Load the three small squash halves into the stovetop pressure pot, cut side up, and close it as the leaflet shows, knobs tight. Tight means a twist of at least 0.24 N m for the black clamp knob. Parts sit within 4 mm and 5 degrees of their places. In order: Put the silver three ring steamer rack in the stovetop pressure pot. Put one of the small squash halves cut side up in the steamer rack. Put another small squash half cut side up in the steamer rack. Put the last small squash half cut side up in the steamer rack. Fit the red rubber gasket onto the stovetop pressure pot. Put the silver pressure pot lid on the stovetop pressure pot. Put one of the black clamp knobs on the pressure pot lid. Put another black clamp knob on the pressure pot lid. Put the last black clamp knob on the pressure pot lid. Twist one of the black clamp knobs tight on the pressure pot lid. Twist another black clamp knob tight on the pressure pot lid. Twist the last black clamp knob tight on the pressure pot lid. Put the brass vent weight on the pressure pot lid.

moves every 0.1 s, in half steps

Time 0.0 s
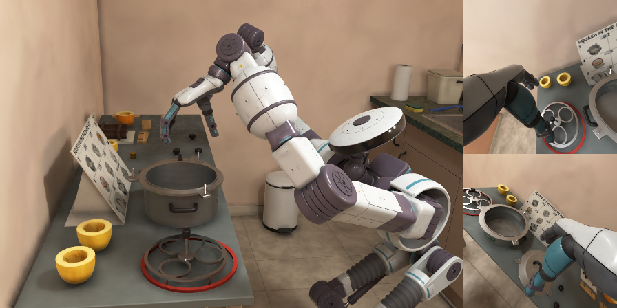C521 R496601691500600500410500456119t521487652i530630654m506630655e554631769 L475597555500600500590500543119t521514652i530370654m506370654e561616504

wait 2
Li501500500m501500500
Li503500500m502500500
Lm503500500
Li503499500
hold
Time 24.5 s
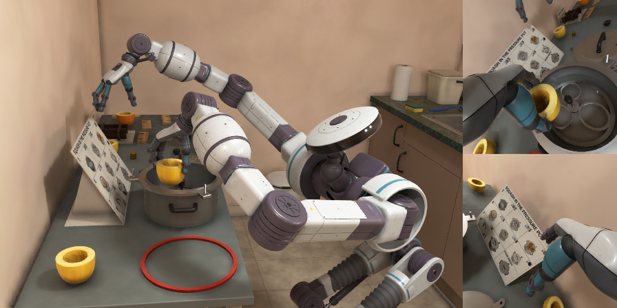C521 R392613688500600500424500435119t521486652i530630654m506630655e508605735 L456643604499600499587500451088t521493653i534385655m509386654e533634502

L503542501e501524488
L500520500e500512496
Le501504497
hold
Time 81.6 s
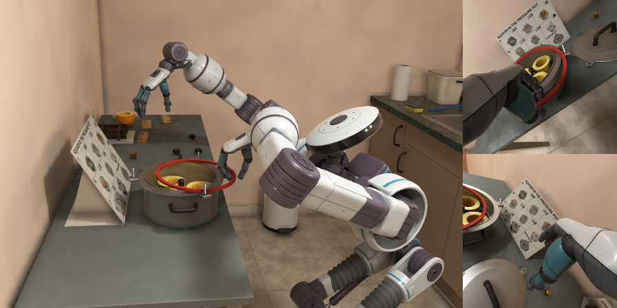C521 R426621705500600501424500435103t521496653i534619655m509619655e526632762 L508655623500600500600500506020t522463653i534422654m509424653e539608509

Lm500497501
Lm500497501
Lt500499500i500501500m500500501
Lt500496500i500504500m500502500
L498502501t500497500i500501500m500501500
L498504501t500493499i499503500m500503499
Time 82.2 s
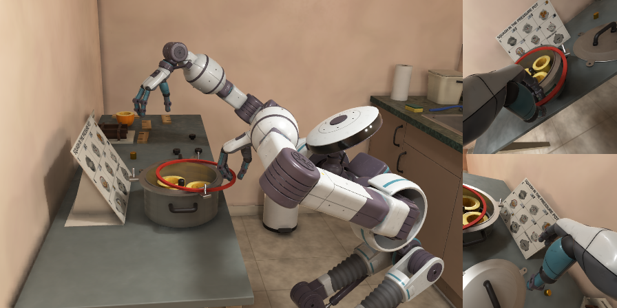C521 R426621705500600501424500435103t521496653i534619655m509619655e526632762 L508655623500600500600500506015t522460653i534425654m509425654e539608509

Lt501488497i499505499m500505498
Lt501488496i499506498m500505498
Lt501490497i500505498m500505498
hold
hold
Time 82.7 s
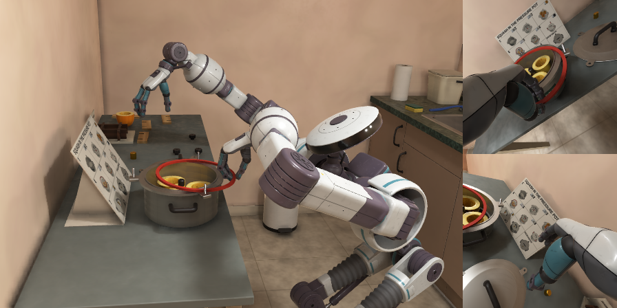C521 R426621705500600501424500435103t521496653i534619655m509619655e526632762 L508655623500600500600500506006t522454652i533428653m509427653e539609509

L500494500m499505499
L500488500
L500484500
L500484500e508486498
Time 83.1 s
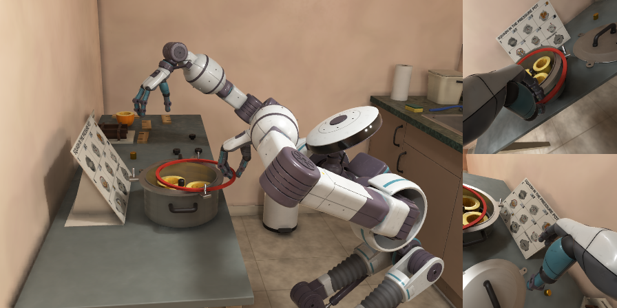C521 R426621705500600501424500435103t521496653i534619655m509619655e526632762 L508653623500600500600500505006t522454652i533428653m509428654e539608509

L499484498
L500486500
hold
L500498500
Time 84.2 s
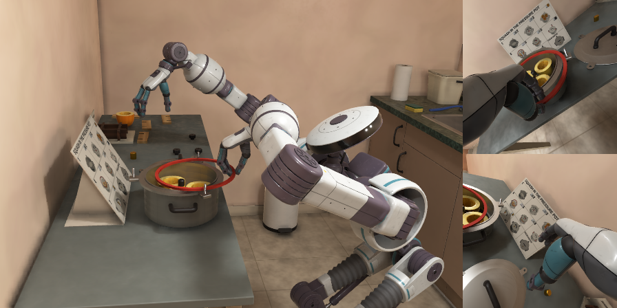C521 R426621705500600501424500435103t521496653i534619655m509619655e526632762 L507651623500600500600500506006t522454652i533428653m509428653e541606509

L487500500
L487500500
L488500499
L488498499
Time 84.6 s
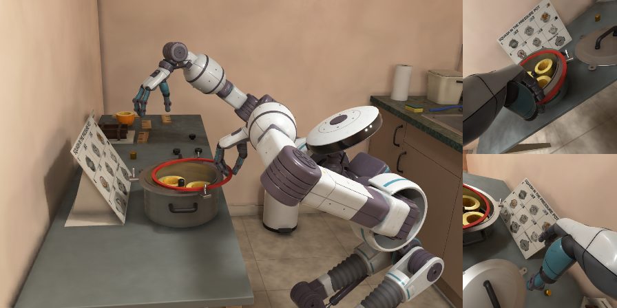C521 R426621705500600501424500435103t521496653i534619655m509619655e526632762 L504651623500600500600500506006t522454652i533428654m509428653e540607509

L488498497
L488500499
L490500498
L488500499
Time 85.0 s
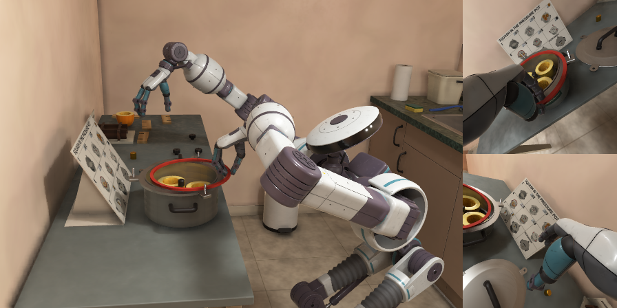C521 R426621705500600501424500435103t521496653i534619655m509619655e526632762 L503650623500600500600500505006t522456652i533430653m509430653e540608509

L500500500t501489497i500502500
Lm500502499
Lt501488496m500503499
Li500503499m500505499
hold
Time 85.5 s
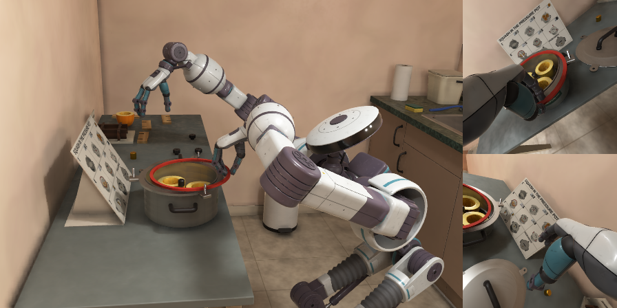C521 R426621705500600501424500435103t521496653i534619655m509619655e526632762 L503651623500600500600500506006t522455652i533429654m509429653e540608509

Lt500489497
hold
L500502500501500506500
L504506500500500513500
L504508500500500518500
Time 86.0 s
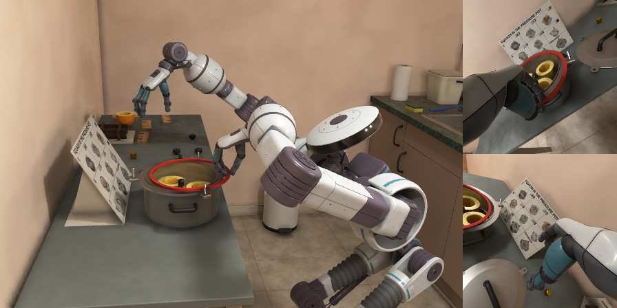C521 R426621705500600501424500435103t521496653i534619655m509619655e526632762 L503651623495600500600505505006t522455652i534429654m509429654e540607509

L505508502500500518500t500488496i499504499m499506497
L498506501499500512500
L491502500
L487500500
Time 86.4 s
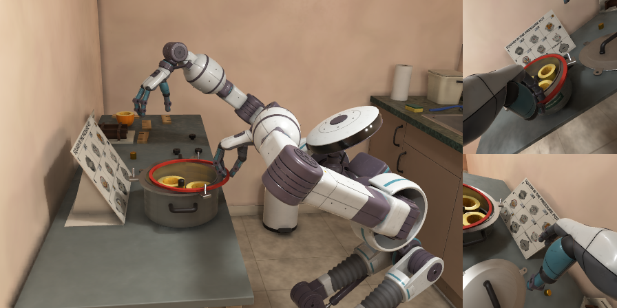C521 R426621705500600501424500435103t521496653i534619655m509619655e526632762 L502652623487599499599514505005t522454652i533429654m509429654e541606509

L488500499
L489500501
L489500501
L489500501
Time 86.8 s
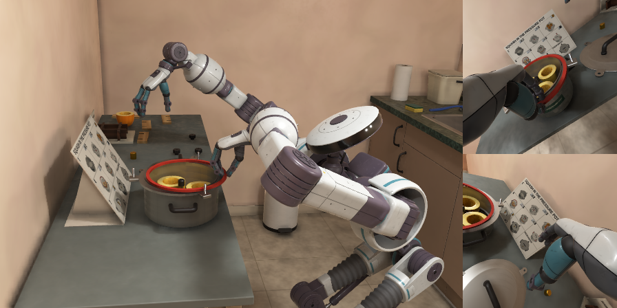C521 R426621705500600501424500435103t521496653i534619655m509619655e526632762 L500652623487599499599513505005t522454652i533428654m509429654e540607509

L491496500500498496500
L491494500501500493500
L489492501501500493500
L487494500501500493500
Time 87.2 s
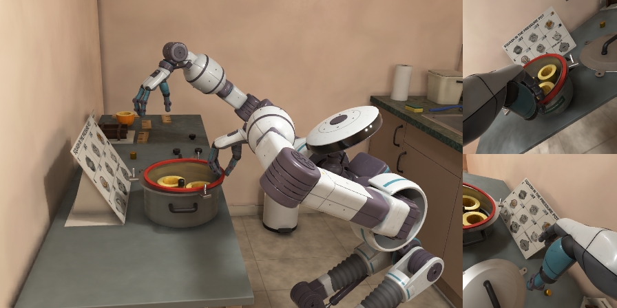C521 R426621705500600501424500435103t521496653i534619655m509619655e526632762 L498651623491600499599509506005t522454652i533428654m509429654e539608509

L487498500500500491500
L488500499500500491500
L487500500499500494500e499498503
L487500500499500494500
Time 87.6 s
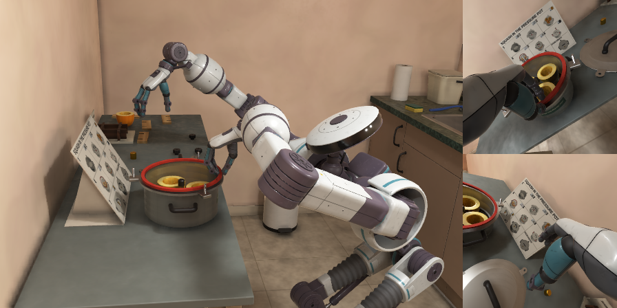C521 R426621705500600501424500435103t521496653i534619655m509619655e526632762 L495651622497600500600503506005t522454652i533429654m509429653e539609510

L487500500501500493500
L494500501
L504500500
L510500502
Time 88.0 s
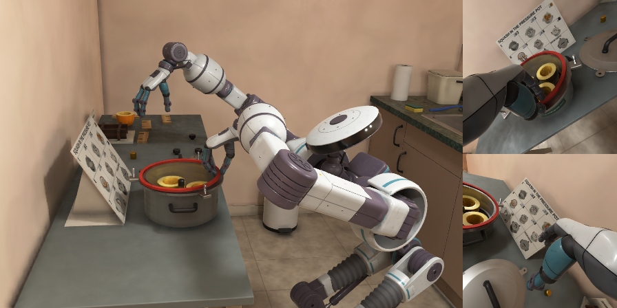C521 R425621705500600501424500435103t521496653i534619655m509619655e526632762 L494651622500600500600500506005t522454652i533429654m509429653e538609510

hold
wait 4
L499500498t501492498i500503499m500504499
L499502498t500498500i500501500m500501500
Lt500501500i500499500m500499500
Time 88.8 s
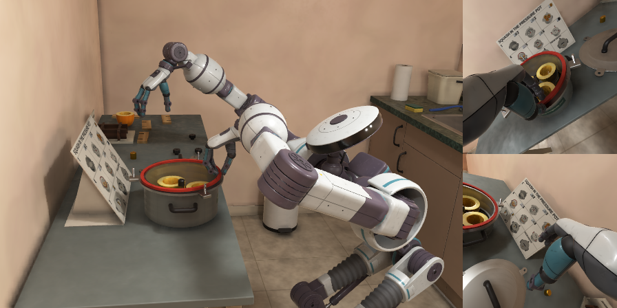C521 R426621705500600501424500435103t521496653i534619655m509619655e526632762 L495651623500600500600500506007t522456653i533428654m509429654e538609510

L500500500
L500498500t500500499i500499500m500498500
L499496498t500500499i500498500
L500496500t500503500i500496500m500496500
L500496500t500507500i500494500m500494500
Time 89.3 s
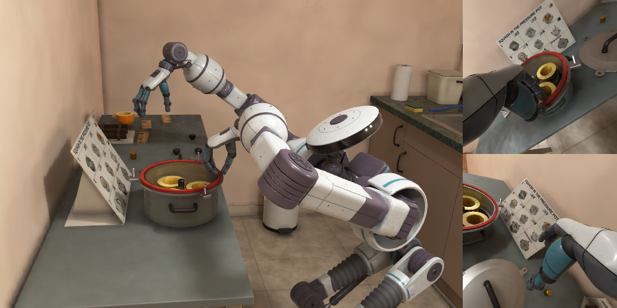C521 R426621705500600501424500435103t521496653i534619655m509619655e526632762 L495650622500600500600500506010t522457652i533426654m509427654e538609510

L500496500t499507501m500494501
L500496500i500496500m500496501
hold
Lm500499500
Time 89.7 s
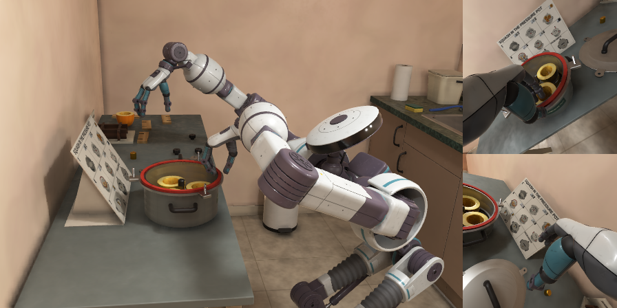C521 R426621705500600501424500435103t521496653i534619655m509619655e526632762 L495650622500600500600500506024t521464653i533420654m509420654e538609510

hold
hold
R511518504500506500500t500501500i500499500m500499500 L498480492t500502500i500498500m500498500
R521538507500514500500t500504500i500496500m500495500 L497460479t500505500i500495500m500494500
R536560511500522500500t500508500i500492500m500492500 L497456448500498500500t500509500i500492500m500491500
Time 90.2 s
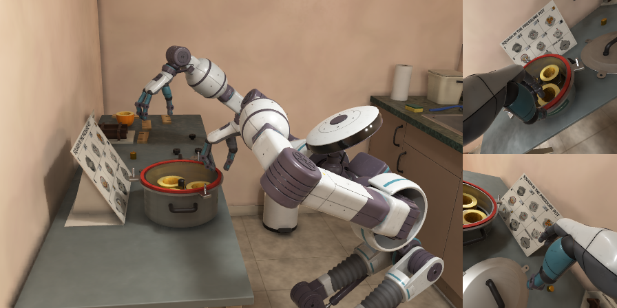C521 R429626706500600501420500440098t522499654i534617655m509617655e526638764 L495644619500600500600500506030t521467653i533417654m509417654e540608509

R546572513500528500500t500510500i500490500m500489500 L495464416499496498500t500511500i500490500m500489500e544500435
R551582513500530500500t500511500i500489500m500489500 L495470396499496498500t500512500i500489500m500489500e553506421
R551582513500532500500t500510500i500489500m500489500 L495474392500496500500e555514420
R551582513501532497500t500510500i500489500m500489500 L497476393500494500500e558518421
